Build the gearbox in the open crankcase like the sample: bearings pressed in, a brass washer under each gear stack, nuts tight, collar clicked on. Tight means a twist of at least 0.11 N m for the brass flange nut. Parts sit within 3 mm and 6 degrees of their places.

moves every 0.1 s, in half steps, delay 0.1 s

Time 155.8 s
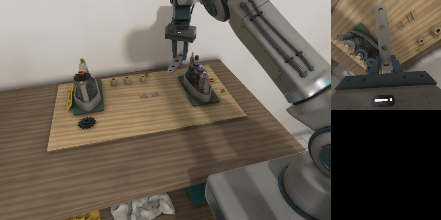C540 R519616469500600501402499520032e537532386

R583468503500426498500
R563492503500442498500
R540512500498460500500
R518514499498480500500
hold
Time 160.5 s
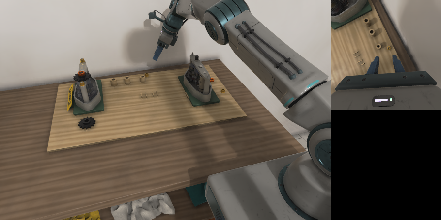C540 R486629488455588511525501597039e536556399

R451566523510566513500
R468566515507544509500
R487550508505522505500
R498526502502508502500
R500506500502502500500
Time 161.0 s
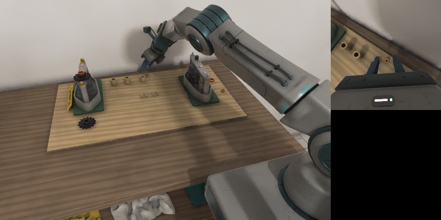C540 R477643492456583533562501579039e529561395

hold
hold
R502498500500500500481
R502498500
hold
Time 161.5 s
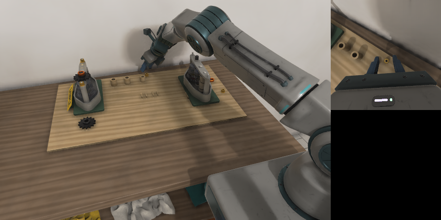C540 R477643492456583535562500578020e528561395

hold
R500494500500500498500
R500482500497500496500
R500480500495500495500
R502492500495500493500
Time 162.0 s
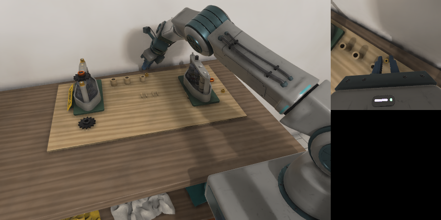C540 R477641492458585533562500578020e528561394

R502512500495500493500
R500526500
R500530500498500498500
R502528500
R500524500
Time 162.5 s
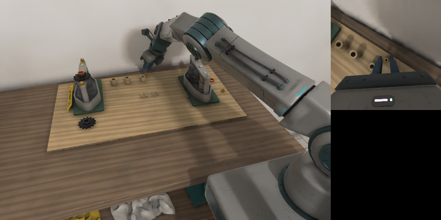C540 R477646492461587531562500578020e528566396

R502522500
R502522500
R502516500
R500510500
hold
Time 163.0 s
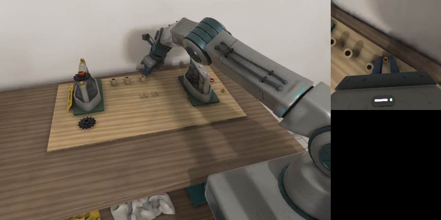C540 R477651492461587531562500578020e528569396

hold
hold
R500498500500500500481
hold
hold
R500500500
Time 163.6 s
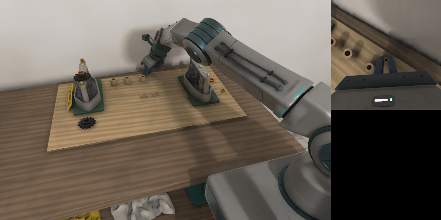C540 R477651492461587531563500578012e528569396

R502484500
R504456497
R518430485
R540420466
R562424451500498500500e508382454
R573430441
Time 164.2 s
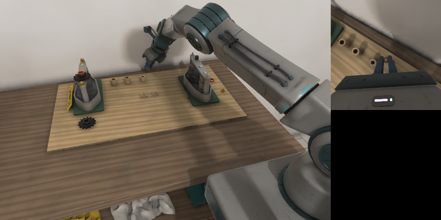C540 R482637488461587531563500578012e529549390

R580440436
R584444434498498498500
R588448433
R588452433
R589458431500498500500
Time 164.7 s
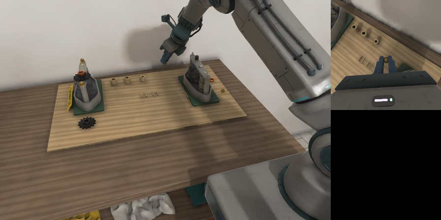C540 R503622472461587531561500579012e539523378

R591462431500496500500
R593466430
R593470430498498498500
R591476429
R589484431
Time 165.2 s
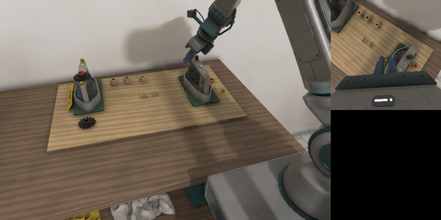C540 R523614456460587530560500580012e551508369

R577500441498498500500e540468470
R557518460
R531524479
R513514492
hold
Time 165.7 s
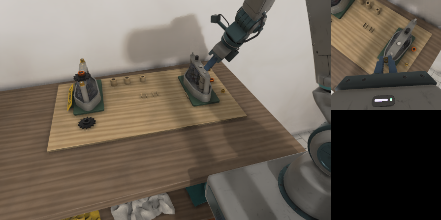C540 R540615443460587529559500581012e561502363

hold
hold
R498504502
R498506500
R498510500
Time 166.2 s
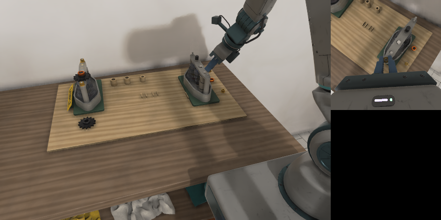C540 R540616443460587529559500581012e560502364

R500512498
R502516498
R502518500
R500516500
R498512500
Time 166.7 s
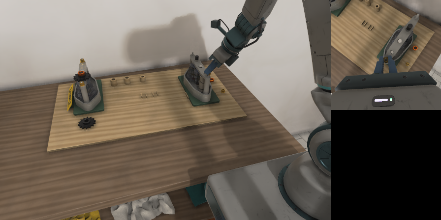C540 R540619442460587529559500581012e560503366

R500506500
hold
hold
R500504500500500500518
hold
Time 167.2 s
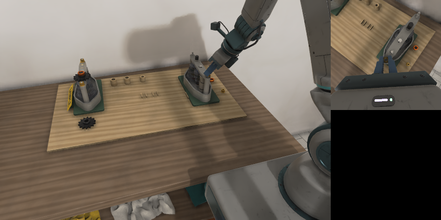C540 R539620442460587529559500581012e560503367

hold
hold
R500498500500494498500
R498500498494468487500
R498502498488440473500
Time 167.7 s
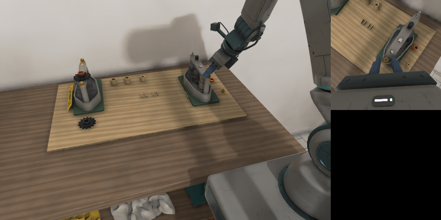C540 R539621442460587527556500583030e559504367

R502502498487424465500
R504502497491422463500
R504502497495422462500
R504502497501422462500
R504502499507422463500e458516492
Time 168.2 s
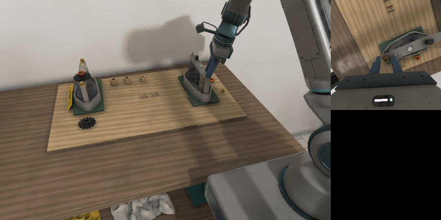C540 R540621442481598499494500600030e550511372

R504502499509418466500
R500500500509406481500
R500500502505394493500
R504498501502386500500
R502500500500384500500
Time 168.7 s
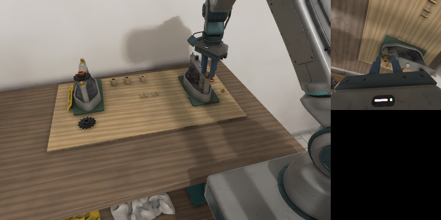C540 R540621442500600501422500563030e550510371

R498500500500384500500
R498500500500384500500
R500500500500384500500
R500500500500382500500
R500500500500382500500
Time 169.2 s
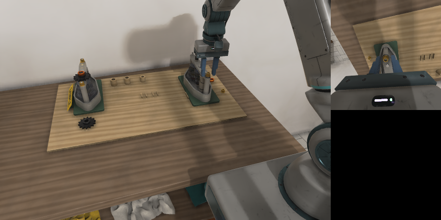C540 R540621442500600501406500466030e558509374

R500500500500384500500e526498511
R500500500500384500500
R500500500500384500500
R502500500500384500500
R502500500500384500500
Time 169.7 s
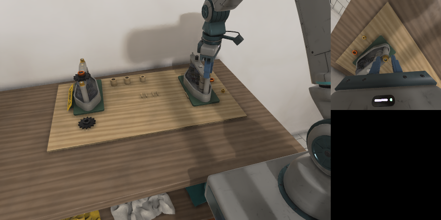C540 R540621441499600500481500402030e566508377

R500500500500382500500
R500498500500382500500
R500498500500384500500
R500500500500384500500
R500500500500384500500
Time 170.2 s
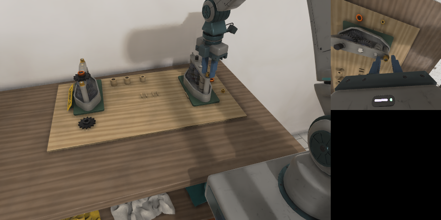C540 R540621441500600500574500433030e575509381

R500500500500390500500
R500500500500428500500e515504506
hold
hold
hold
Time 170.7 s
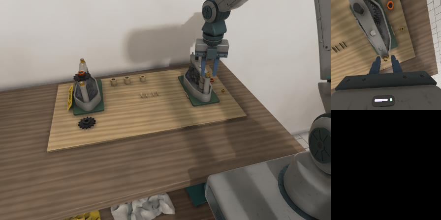C540 R540621442500600500599500490030e578510382

R502500500500500500470
hold
hold
hold
R500500500500508500500
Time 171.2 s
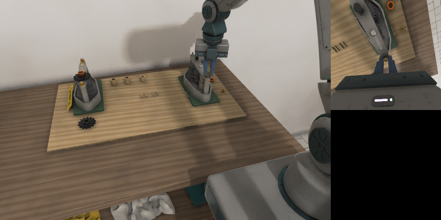C540 R540621442500600500599500490012e578510382

R500500498500544500500
R500500498500584500500
R500500498500608500500
R500500500500614500500
R500500500500614500500
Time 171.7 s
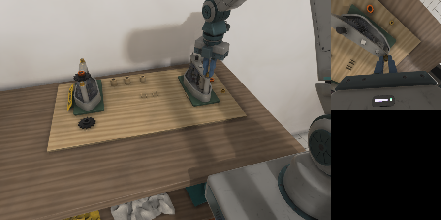C540 R540621442500600500570500429012e573509380

R500500500500612500500
R500500500500612500500
R500500500500614500500
R500500500500614500500
R500500500500612500500
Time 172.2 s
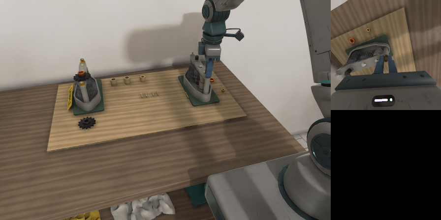C540 R540621441500600500478500402012e566508377

R500500500500612500500e464500485
R500500500500614500500
R500500500500614500500
R500500500500612500500
R500500500500612500500
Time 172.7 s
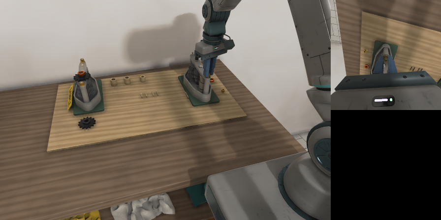C540 R540621442500600500410500456012e559509374

R500500500500614500500
R500500500500614500500
R500500500500612500500
R500500500500612500500
R500500500500614500500
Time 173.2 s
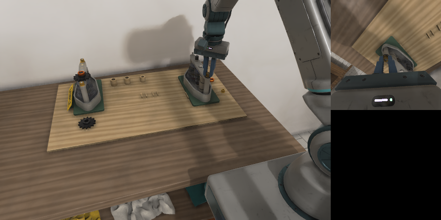C540 R540621442500600500414500551012e551510372

R500500500500614500500e458514486
R500500500500612500500
R500500500500612500500
R500498500500614500500
R500498500500614498500
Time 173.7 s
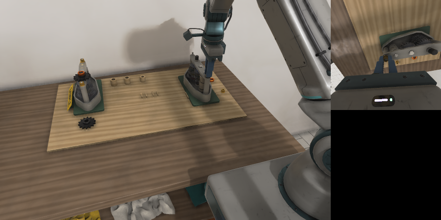C540 R540622442500600500507500600012e539514368

R500498500500612498500
R500498500500612500500
R500498500500606500500
R500498500500570500500
hold
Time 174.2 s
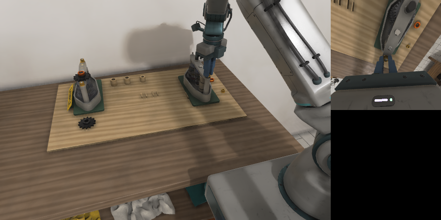C540 R540622442500600499581500558012e531519366

hold
hold
hold
R500498500500500500515
R500498500500500500509
hold
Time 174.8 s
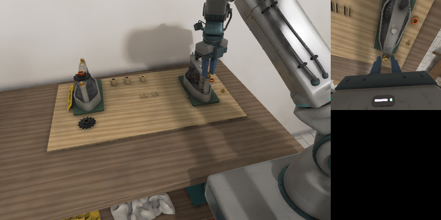C540 R540621442500600499582500557021e531519366

hold
R502500500500492500500
R502500500500456500500
R502500500500414500500
R500500498500390500500
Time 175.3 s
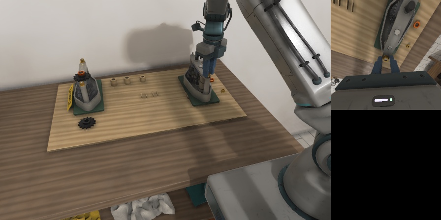C540 R540621442500600499562500578021e534517367

R500500500500386500500e533480507
R500500500500386500500
R500500500500386500500
R500500500500386500500
R500500500500386500500
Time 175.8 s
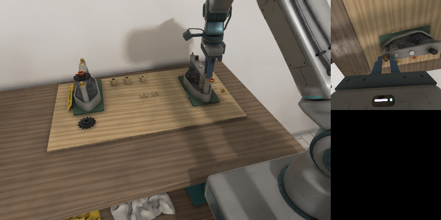C540 R540621442501600500468500595021e543513369

R500500500500386500500
R500500500500386500500
R500500498498386500500
R500500498498386500500
R500500500500386500500
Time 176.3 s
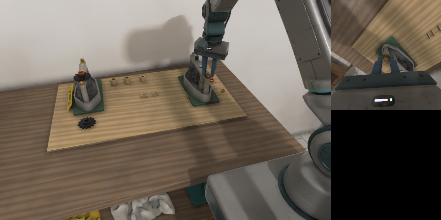C540 R540622441501600500406500533021e551510372

R500500502500386502500e528494510
R500500500500386500500
R500500500500386500500
R500500500500386500500
R502498500500386500500
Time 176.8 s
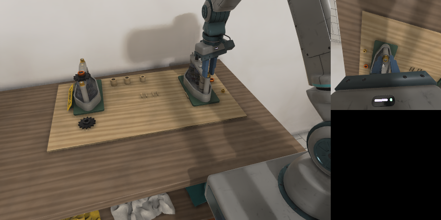C540 R540622441500600500428500430021e560509375

R500500500500386500500
R500500500500386500500
R500500500500386500500
R500500500500386500500
R500500500500386500500
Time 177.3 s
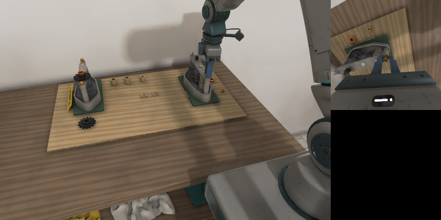C540 R540622441500600500521500402021e569508378

R500500500500386500500
R500500500500384500500
R500500500500392500500
R502500500500430500500
hold
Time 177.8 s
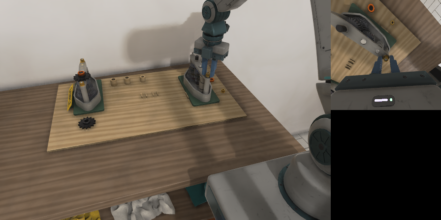C540 R540622442500600500589500455021e576509381

hold
hold
R500500500500500500479
hold
hold
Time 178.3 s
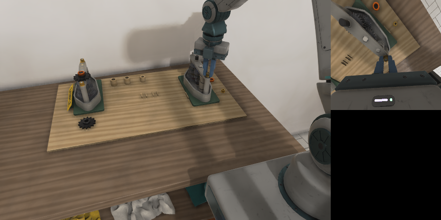C540 R540622442500600500590500457012e576509381

hold
R500500500500508500500
R500500500500546500500
R500500500500586500500e470496488
R500500500500608500500
R500500500500614500500
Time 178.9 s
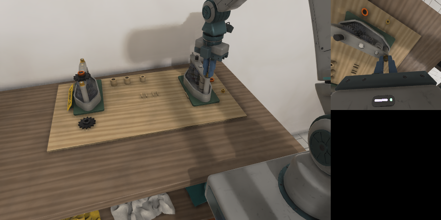C540 R540622441500600500559500419012e572509380

R500500500500614500500
R500500500500614500500
R500500500500614500500
R500500500500614500500
R500500500500614500500
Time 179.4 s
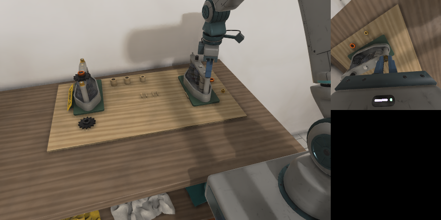C540 R540622441499600500463500407012e564508377

R500500500500614500500
R500500500500616500500
R500500500500616500500e462504485
R500500500500614500500
R500500500500614500500
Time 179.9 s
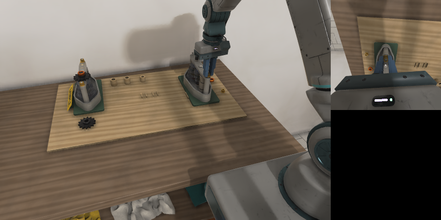C540 R540622442500600501402500482012e555509373

R500500500500614500500
R500500500500614500500
R500498500500614500500
R500498500500614500500
R500498500500614500500
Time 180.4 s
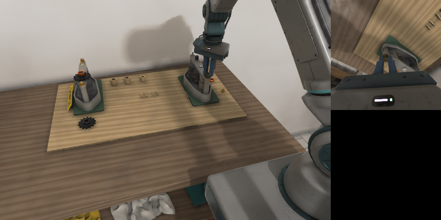C540 R540622442500600500432500573012e547511371

R500498500500614500500
R500498500500614500500e458516486
R500498500500614500500
R500498500500614500500
R500498500500614500500
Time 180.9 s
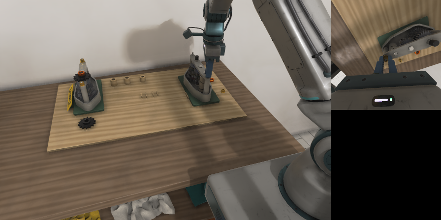C540 R540622442500600500515500599012e539514368

R500498500500614500500
R500498500500608498500
R500498500500570498500
R500498500500528500500
hold
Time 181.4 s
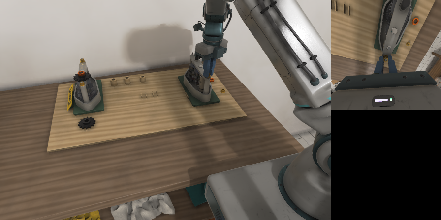C540 R540622442500600499582500557012e531520366

hold
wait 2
R500498500502500500515
R500498500502500500509
R500498500500500500500
hold
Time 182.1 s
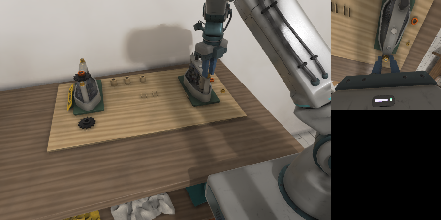C540 R540622442500600500582500557021e531519366

R500500500500476500500
R500500498500434500500
R502500500500400500500
R502500502500386500500
R500500500500386500500
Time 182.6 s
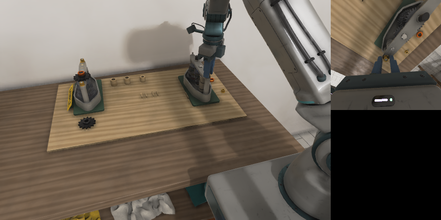C540 R540622442501600500537500593021e537516367

R500500500500386500500e534484509
R500500500500386500500
R500500500500386500500
R500498500500386500500
R500500500500386500500
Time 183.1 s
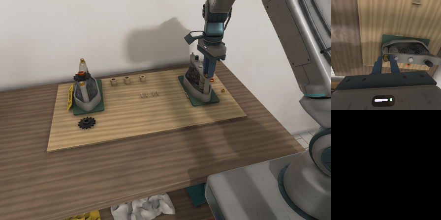C540 R540622442501600501441500581021e546512370

R500500500498386500500
R500500500498386500500
R500500500500386500500
R500500500500386500500
R500500500500386500500
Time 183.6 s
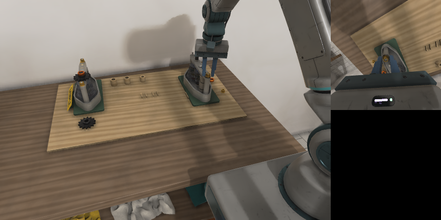C540 R540622442500600501400500493021e555509373

R500500500500386500500
R500500500500386500500e527496508
R500498498500386500500
R500500500500386500500
R502500500500386500500
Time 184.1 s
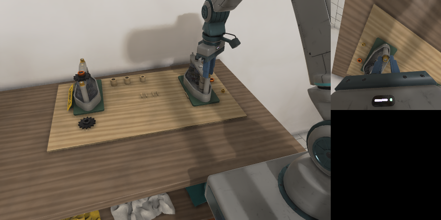C540 R540622441500600500452500412021e563509376

R500500500500384500500
R500500500500384500500
R500500500500386500500
R500500500500386500500
R500500500500386500500
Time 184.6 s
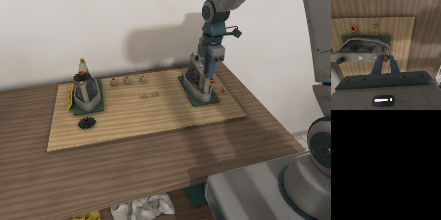C540 R540622441500600500549500413021e571509379

R500500500500386500500e526504513
R502500500500410500500
R500500500500452500500
hold
R500500500
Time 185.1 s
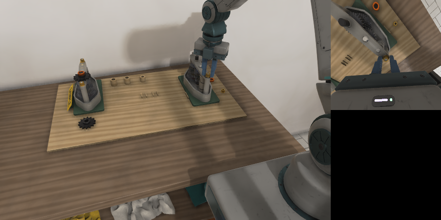C540 R540622442500600500591500458021e576509381

hold
R500500500500502500479
R500500500
hold
hold
R500500500500524500500
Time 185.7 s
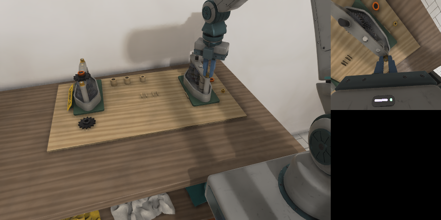C540 R540622442500600500590500457012e575509381

R500500500500566500500
R500500500500600500500
R500500500500612500500
R500500500500614500500
R500500500500614500500
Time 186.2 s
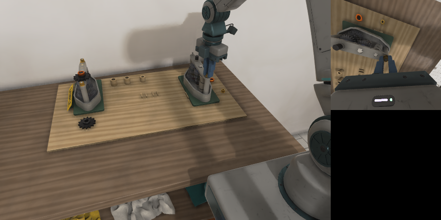C540 R540622441500600500542500409012e569509379

R500500500500614500500
R500500500500614500500
R500500500500616500500
R500500500500616500500
R500500500500614500500e464502485
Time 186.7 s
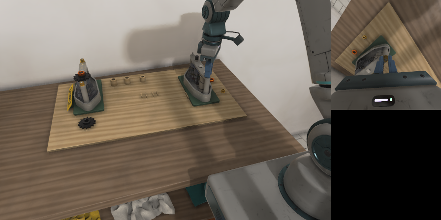C540 R540622442500600500445500416012e562509376

R500500500500614500500
R500500500500614500500
R500500500500614500500
R500500500500614500500
R500500500500614500500
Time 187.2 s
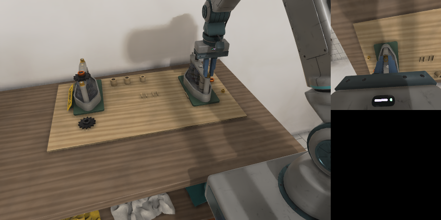C540 R540622442500600500400500501012e553510373

R500500500500614500500
R500500500500614500500
R500500500500614500500
R500500500500614500500e458514486
R500500498500614500500
